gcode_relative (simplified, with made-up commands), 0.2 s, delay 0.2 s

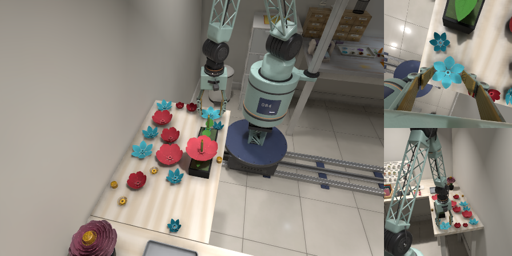R 390 -320 30, 0 0 -100, 17 -99 0, 94. Base. Camera 1278 -208 788, -69 -17 -70, -23 97 0

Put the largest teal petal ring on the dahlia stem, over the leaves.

G91 G1 X9.7 Y0.8 Z30.0 A-0.1 B0.0 C-0.2 S88.9
